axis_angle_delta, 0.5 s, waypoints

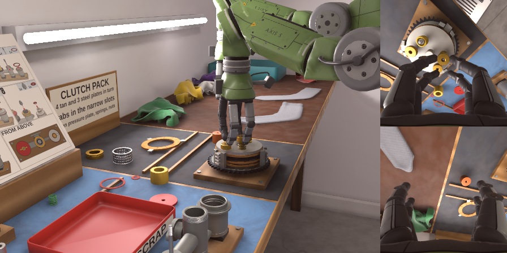R 455 -338 141, 1 0 -100, -12 99 0, 126, tips 18 -74 147, 18 74 147, -18 74 147, -18 -74 147. L 376 -20 102, 0 0 -100, -47 88 0, 21, tips 18 18 147, 18 -19 147, -18 -16 147, -18 16 147. Base. Camera 247 833 391, 25 -92 -29, -96 -26 -1

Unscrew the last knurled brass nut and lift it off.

right position: 0.0 0.0 0.0
left position: -0.9 0.8 0.0; rotation: 0.00 0.00 1.00 38.0; gripper: 0.2; thumb: 0.0 -2.2 -1.2; index: 0.0 3.1 -1.7; middle: 0.0 2.9 -1.5; ring: 0.0 -2.9 -1.5
